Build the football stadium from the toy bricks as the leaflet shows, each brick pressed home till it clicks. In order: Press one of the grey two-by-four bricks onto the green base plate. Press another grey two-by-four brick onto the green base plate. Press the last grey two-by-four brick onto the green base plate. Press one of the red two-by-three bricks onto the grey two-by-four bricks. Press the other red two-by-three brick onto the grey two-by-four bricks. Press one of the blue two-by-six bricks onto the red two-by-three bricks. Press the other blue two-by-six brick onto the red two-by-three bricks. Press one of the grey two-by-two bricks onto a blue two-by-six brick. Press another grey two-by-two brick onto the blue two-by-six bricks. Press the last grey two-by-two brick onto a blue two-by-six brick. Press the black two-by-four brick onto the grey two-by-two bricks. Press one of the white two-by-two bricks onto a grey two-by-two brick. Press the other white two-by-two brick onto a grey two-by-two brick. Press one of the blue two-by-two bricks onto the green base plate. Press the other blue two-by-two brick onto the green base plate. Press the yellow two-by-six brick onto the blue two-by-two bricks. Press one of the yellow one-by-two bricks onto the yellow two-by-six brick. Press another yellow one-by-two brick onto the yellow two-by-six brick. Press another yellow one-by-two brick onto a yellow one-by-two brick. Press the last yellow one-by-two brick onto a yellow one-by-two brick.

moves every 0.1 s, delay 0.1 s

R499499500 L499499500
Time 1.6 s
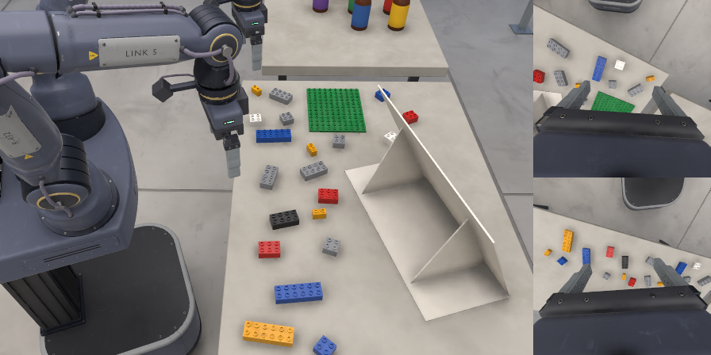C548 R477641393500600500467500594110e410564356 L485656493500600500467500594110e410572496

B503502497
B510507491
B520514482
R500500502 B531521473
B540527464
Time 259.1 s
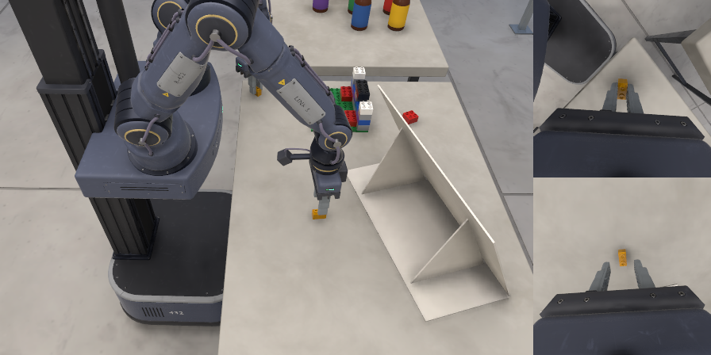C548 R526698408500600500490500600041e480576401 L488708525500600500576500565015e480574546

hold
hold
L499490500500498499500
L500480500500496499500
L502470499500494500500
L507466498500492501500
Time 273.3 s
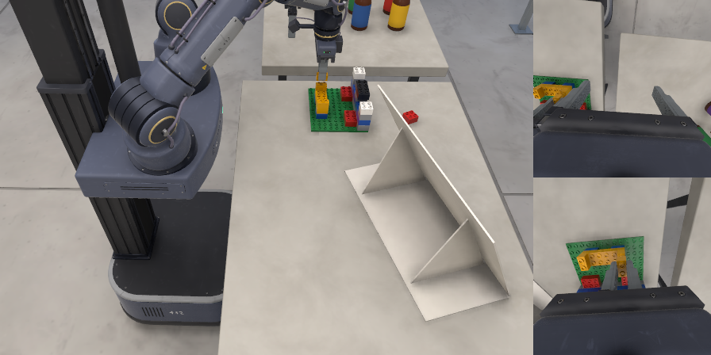C548 R535688516500600500502500600014e489593463 L515672558500600500503499600110e452566556

hold
R499500498
R499502498
R500503498
R500504499499500500500
R500503499
R499503499
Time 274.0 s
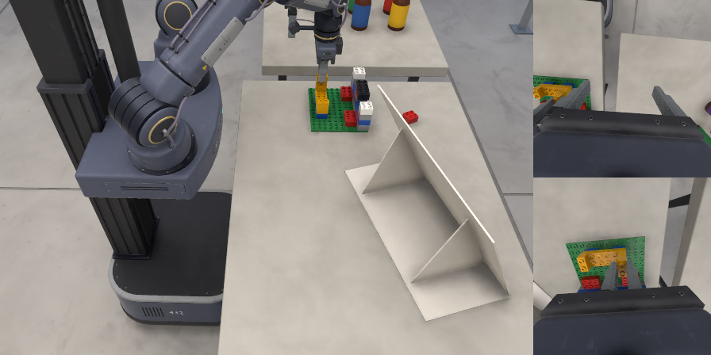C548 R535689515500600500502500600014e490594463 L515672558500600500503499600110e452566556

R499502499
R499502499
R499501500
R499501500
hold
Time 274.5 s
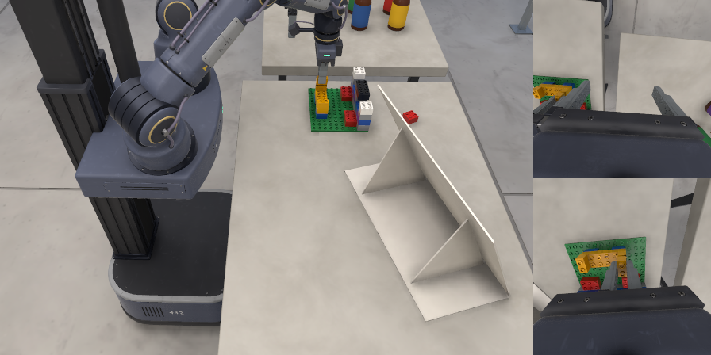C548 R535691515500600499502501600014e490594464 L515672558500600500503499600110e452566556

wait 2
R499500499
R499501499
R499502499
R499503499
hold
R499504499
R499504499
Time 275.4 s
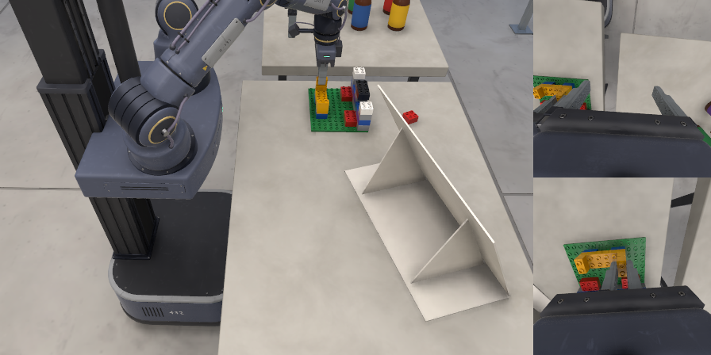C548 R535691515500600499502501600014e490595464 L515672558500600500503499600110e452566556

R499504499
R499504499
R499505499
R499506499
R499507499
hold
R499508499
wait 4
R499506499
R499503499
R499501499
R499499499500500500515
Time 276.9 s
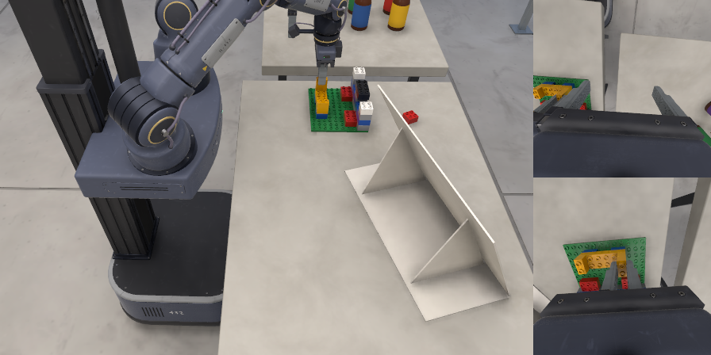C548 R535692515500600499502501600014e490595464 L515672558500600500503499600110e452566556

hold
hold
hold
hold
hold
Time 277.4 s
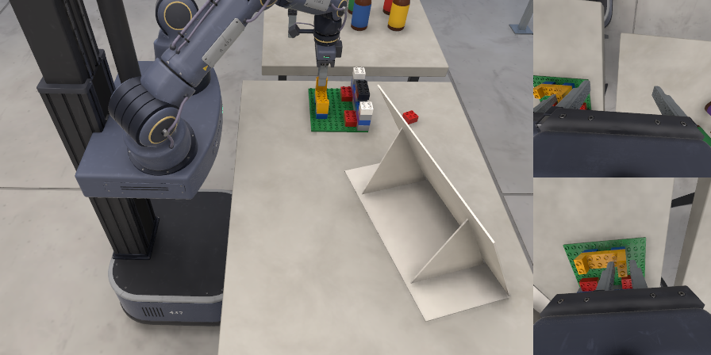C548 R535692515500600499502501600029e490595464 L515672558500600500503499600110e452566556

hold
hold
R499488499
R499478497
R497472488
R495475476500502500505
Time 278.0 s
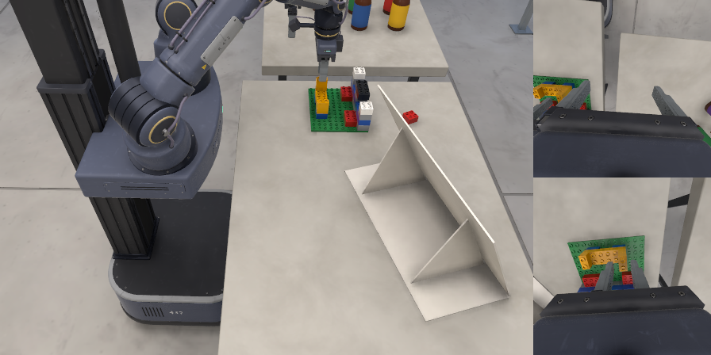C548 R535686515500600499502501600029e489593463 L515672558500600500503500600110e452566556

R494484464500503500500
R493495456500503500503
R492501453500503500500
R492501453500504500500
R492501453500504500500
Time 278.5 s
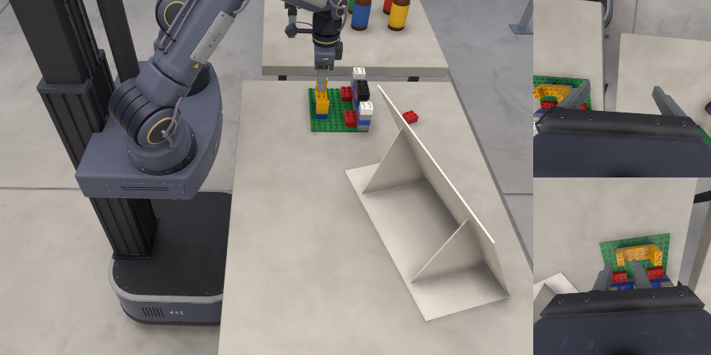C548 R532681495500600500507500600033e485581450 L515672558500600500503500600110e452566556

R492501452500504500500
R492502452500503500500
R492502451500503500503
R492502453500504500500
R493502452499504500504
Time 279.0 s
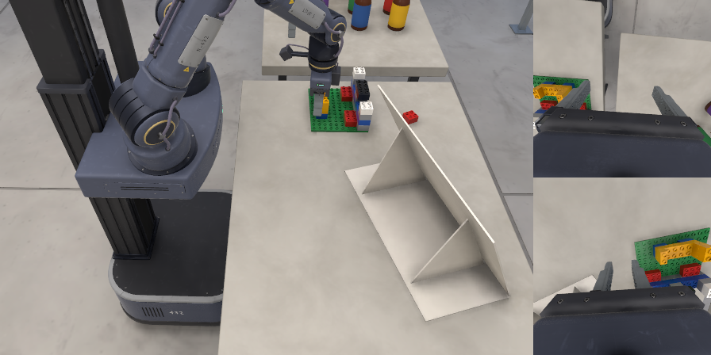C548 R528682470501600500513500599032e481574435 L515672558500600500503500600110e452566556

R494503452499504501500
R495503452500504501500
R495503452500504500500
R495503452500504500500
R495503453500504500500
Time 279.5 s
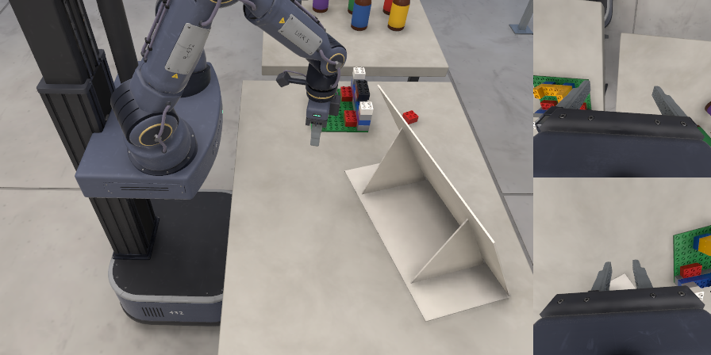C548 R526684448500600500520500598036e476570421 L515672558500600500503500600110e452566556

R496504453500504500500
R496504453499504500500
R496503453499503500504
R496502452500504500500
R495503452500504500500
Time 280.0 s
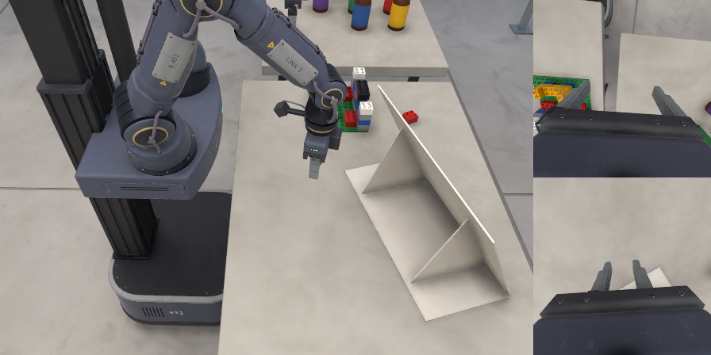C548 R523686421500600500527500596036e472570410 L515672558500600500503499600110e452566556

R495503452500504500500
R496503454500504500500
R496502453499504499500
R496503453499504500500
R496503453500504500500
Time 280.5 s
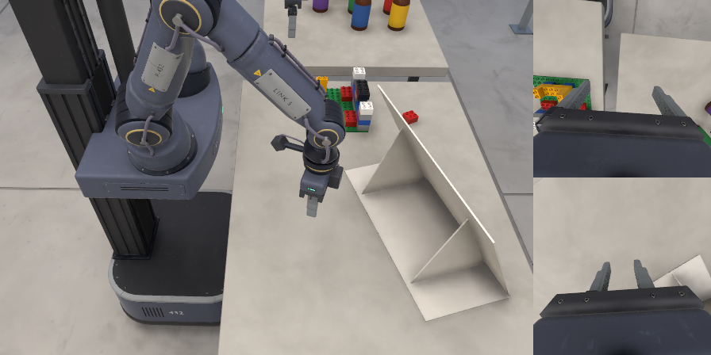C548 R521688396500600500534500594040e469571400 L515672558500600501503499600110e452566556

R496504453500504500500
R496503453499504499500
R496503452499504500500
R496503453500504500500
R496504453500504500500
